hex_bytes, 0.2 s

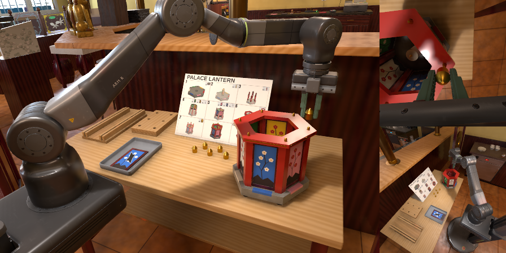R 329 334 726, -1 100 0, 89 1 -45, 23. Base. Camera 610, -3 44 90, 100 7 0

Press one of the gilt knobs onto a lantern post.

7EB8238B5800800800FFC800800800
